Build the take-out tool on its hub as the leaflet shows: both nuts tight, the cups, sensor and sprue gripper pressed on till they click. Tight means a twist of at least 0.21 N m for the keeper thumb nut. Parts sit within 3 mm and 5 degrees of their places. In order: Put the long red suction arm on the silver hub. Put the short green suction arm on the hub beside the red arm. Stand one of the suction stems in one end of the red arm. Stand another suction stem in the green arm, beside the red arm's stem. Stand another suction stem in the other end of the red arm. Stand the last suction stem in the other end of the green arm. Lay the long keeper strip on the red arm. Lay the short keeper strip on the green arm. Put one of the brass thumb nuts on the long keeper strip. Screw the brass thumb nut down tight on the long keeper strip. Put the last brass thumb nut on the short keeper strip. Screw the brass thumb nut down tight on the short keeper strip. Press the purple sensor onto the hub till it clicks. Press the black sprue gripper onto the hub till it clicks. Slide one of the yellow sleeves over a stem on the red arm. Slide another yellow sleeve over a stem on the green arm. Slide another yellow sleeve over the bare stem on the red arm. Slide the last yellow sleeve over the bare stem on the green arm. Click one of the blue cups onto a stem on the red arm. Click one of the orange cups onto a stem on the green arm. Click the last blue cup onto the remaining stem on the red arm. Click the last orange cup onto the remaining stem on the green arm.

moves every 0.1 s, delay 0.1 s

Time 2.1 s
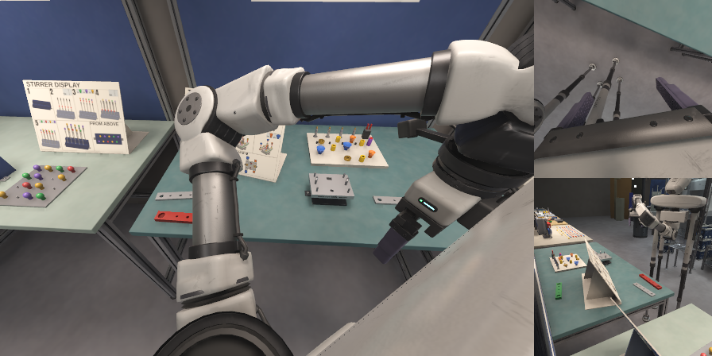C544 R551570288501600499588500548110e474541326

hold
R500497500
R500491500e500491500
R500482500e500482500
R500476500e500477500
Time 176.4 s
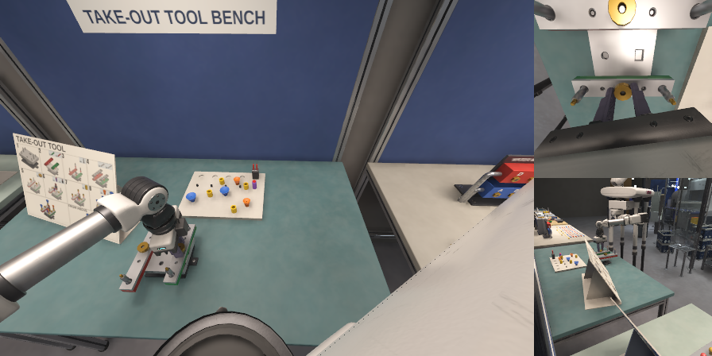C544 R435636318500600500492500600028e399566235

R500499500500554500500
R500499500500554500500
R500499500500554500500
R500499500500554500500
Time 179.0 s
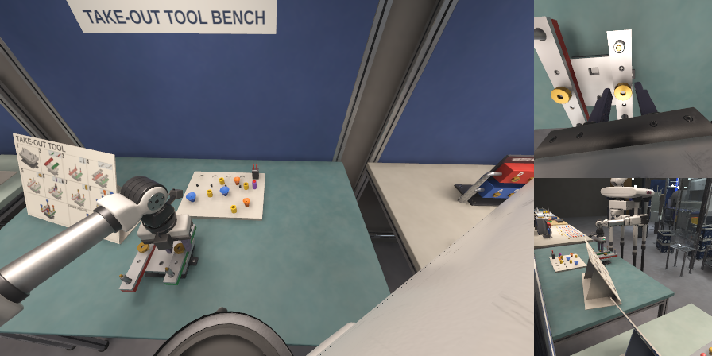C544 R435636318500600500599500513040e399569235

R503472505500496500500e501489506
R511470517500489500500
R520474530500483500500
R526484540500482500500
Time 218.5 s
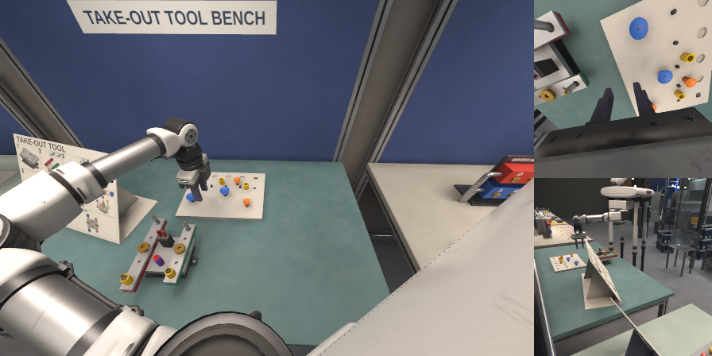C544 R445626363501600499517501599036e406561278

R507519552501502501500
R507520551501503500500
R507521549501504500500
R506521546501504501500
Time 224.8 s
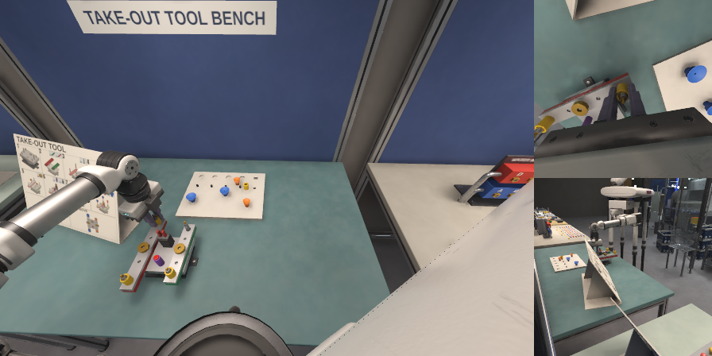C544 R411636341500600501525500597019e399566251

hold
hold
hold
hold
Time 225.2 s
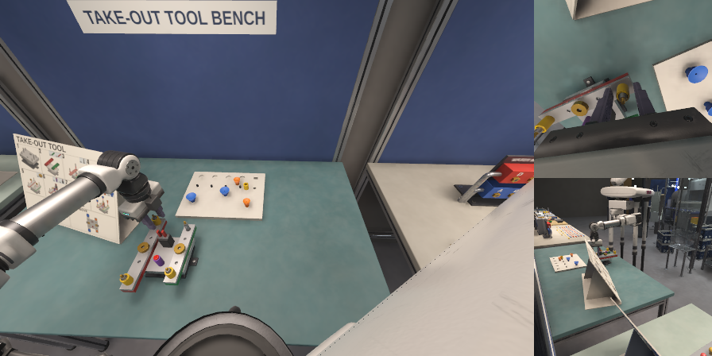C544 R411636341500600500525500597036e399566252

R500491500
R500477500
R505467504
R515466512
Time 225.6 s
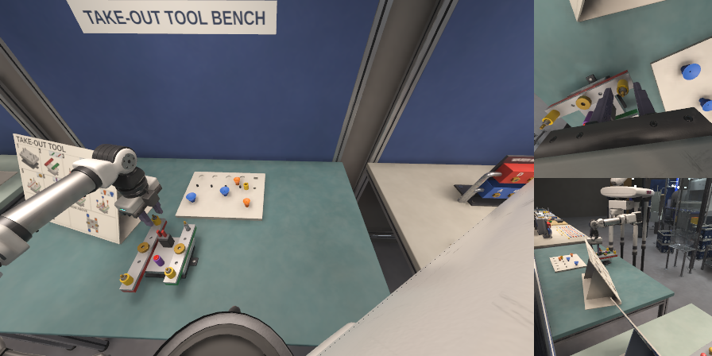C544 R411629341500600500524500597036e399564251

R526475521
R535489528
R539501531
R540507532
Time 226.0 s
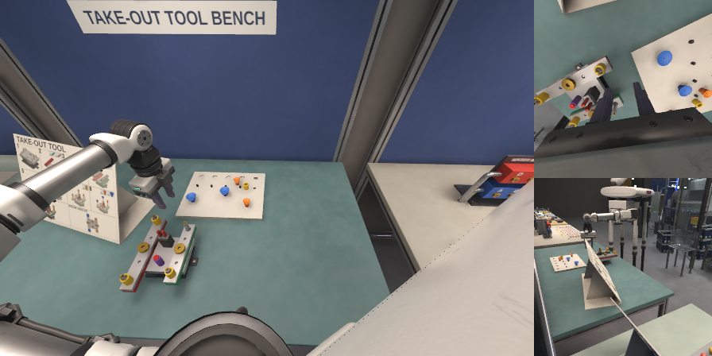C544 R423621351500600500525500597036e401558261

R540509531
R540511531
R539513531
R539514531
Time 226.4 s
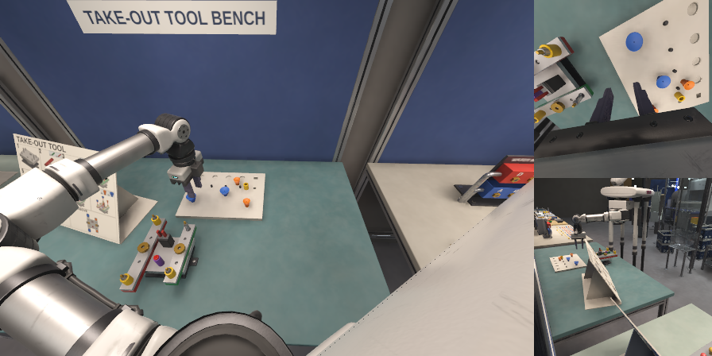C544 R441625365500600499525501597036e406560278

R538514531
R538516531501500500500
R538517531
R538518530
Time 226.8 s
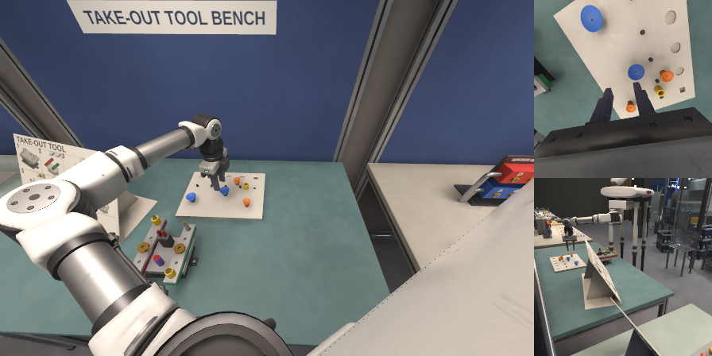C544 R458632378500600499524501597036e415564296

R536518529
R533518527
R526517521
R518514514
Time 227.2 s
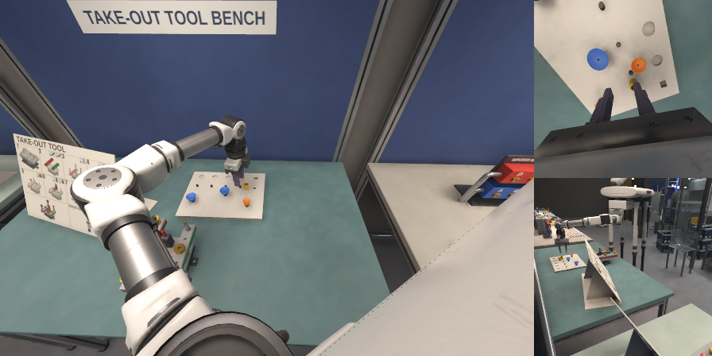C544 R473640390500600499524501597036e427569310

R510509508
hold
hold
hold
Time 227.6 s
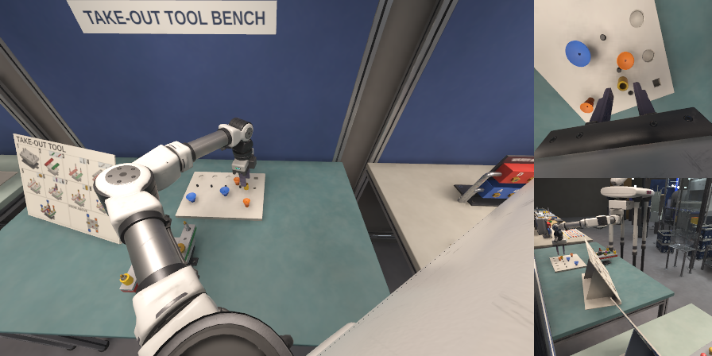C544 R477643392500600500524500597036e431572315

R500510500
R500520500
R500521500
R500514500
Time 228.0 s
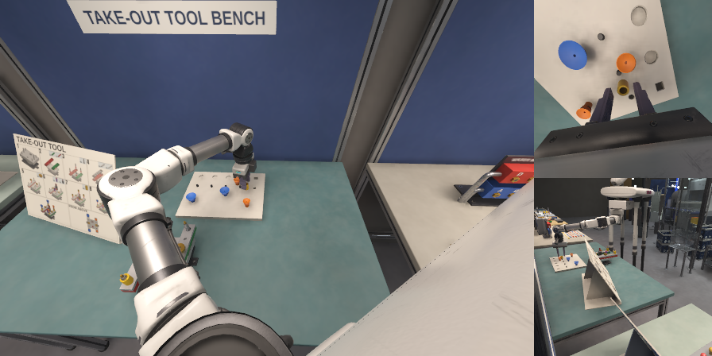C544 R477649392500600500524500597036e431574315

R501508500
hold
R500500500
hold
R500499500501500499464
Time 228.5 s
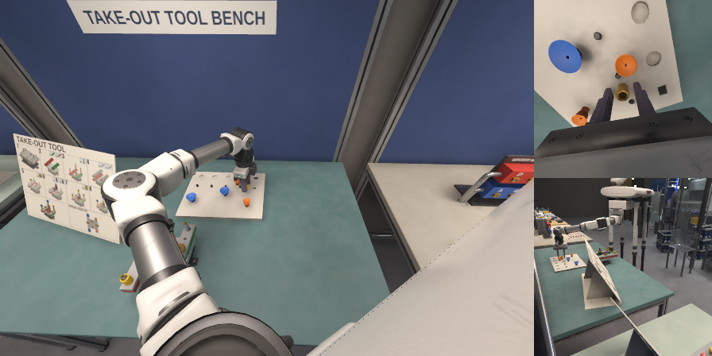C544 R477652392500600500524500597036e432576315

R500500500
R500500500500500500500
R500500500
hold
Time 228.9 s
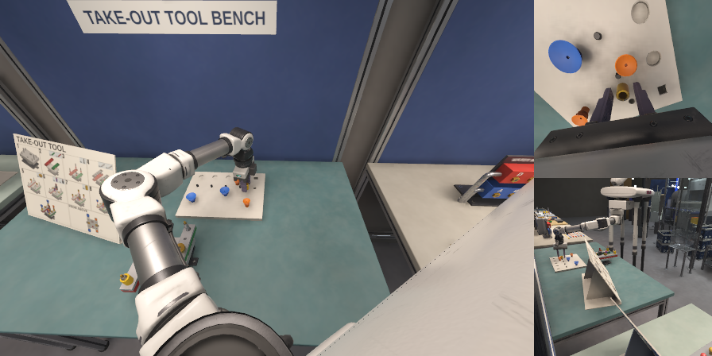C544 R477651392500600501524499597029e431576315

hold
R499498499
R498486497
R494472492
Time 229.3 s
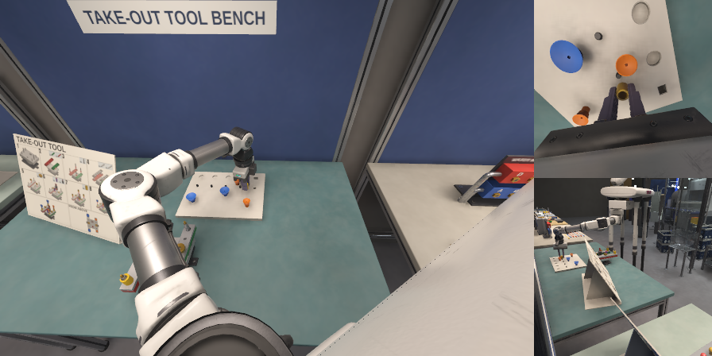C544 R477651392500600500524500597019e431576315

R486468480
R478470468
R473475461
R472478459
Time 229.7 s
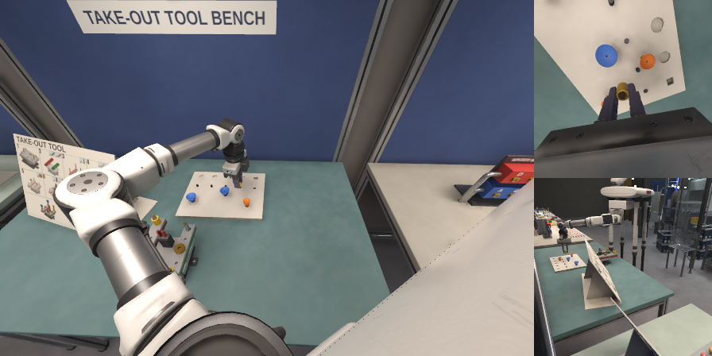C544 R470637382500600501525499597019e423568307

R472481458e473490460
R472483458
R471484458
R470485457
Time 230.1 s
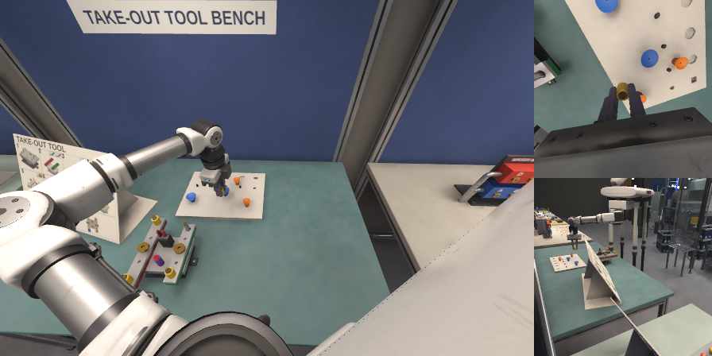C544 R457629364500600501525499597019e411563289

R470487457499500500500
R471488457
R472490459
R474493463
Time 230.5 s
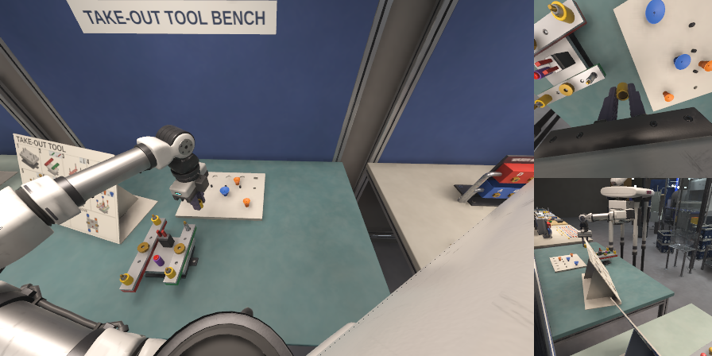C544 R444623346500600501524499597019e403558267

R481498472
R488502482
R494502492
hold
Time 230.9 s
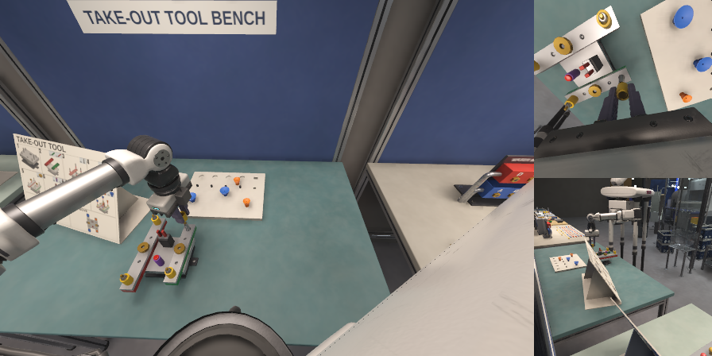C544 R436622335500600501524499597019e400558252

hold
R500503499499500500500
R500506499
R501509500
R501511500
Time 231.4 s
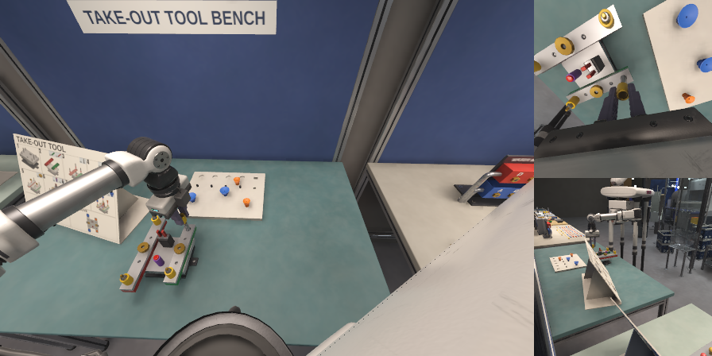C544 R436624335500600500525500597019e400558252

R500511500
R500511500
R500512500
R500512500
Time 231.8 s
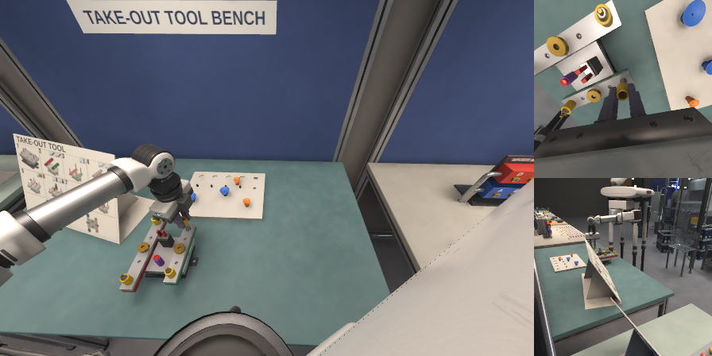C544 R436628335500600500524500597019e400561252

R500512500
R501512500
R500509500
R500506500
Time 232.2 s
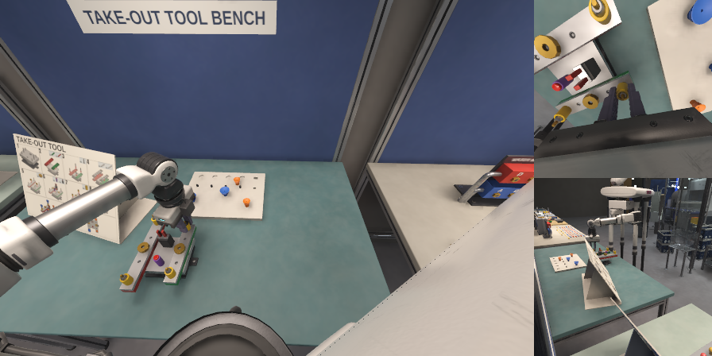C544 R437634335500600500525500597019e399563253

R500503500
R500502500
hold
hold
R500500500
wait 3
R500500500500500500534
hold
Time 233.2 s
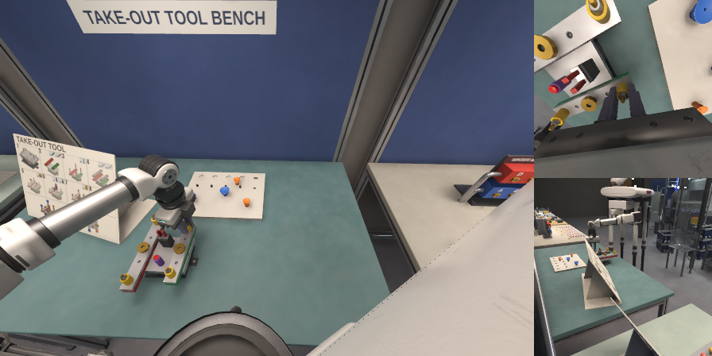C544 R436635335500600500525500597019e399564253

hold
hold
hold
hold
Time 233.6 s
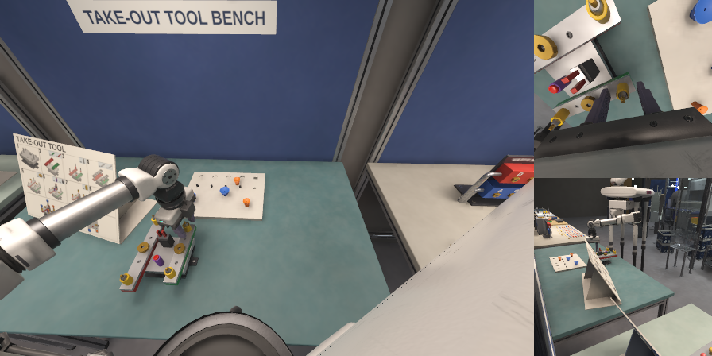C544 R436635335500600500525500597053e399564253

R500495500
R500483500
R499471504
R496465513
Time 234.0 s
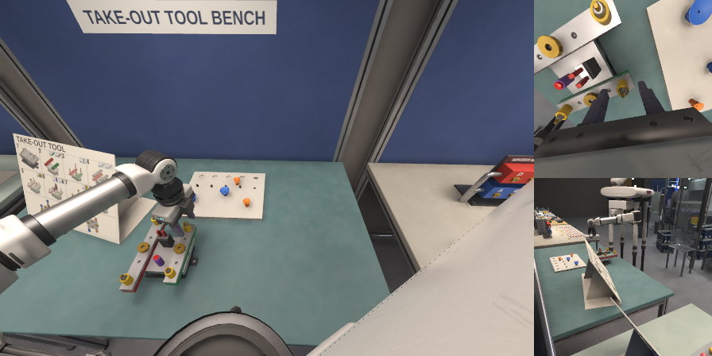C544 R436630335500600500525500597053e399562253

R493470524500500501500
R490488536
R489506544
R488518545
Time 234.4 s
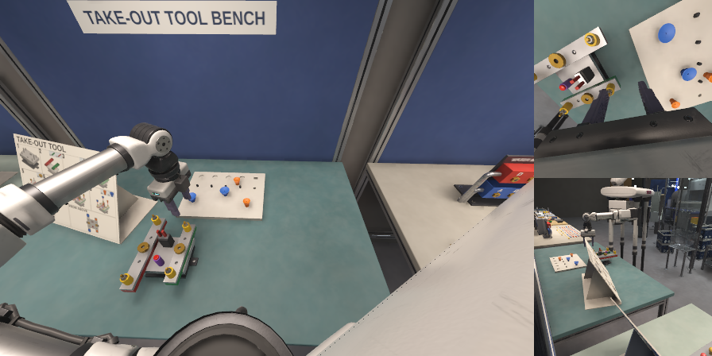C544 R433621347500600500524500597053e401557260

R488524542
R489528540
R490530538
R491530533501500500500
